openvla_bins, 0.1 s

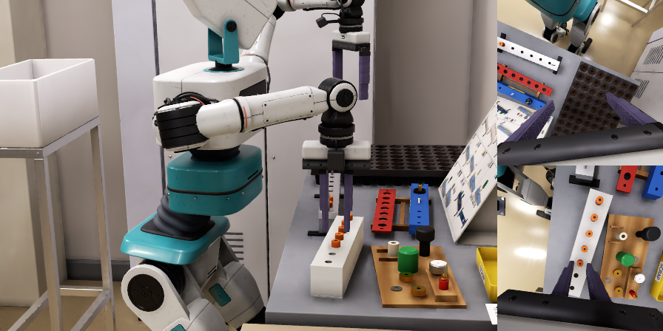R 173 117 1531, 2 97 26, 99 1 -13, 30. L 282 -204 2143, 3 97 25, -38 -22 90, 128. Base. Camera 615, -3 -97 -25

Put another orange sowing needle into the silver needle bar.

128 128 128 129 128 128 60 128 128 128 128 128 128 255 128 128 128
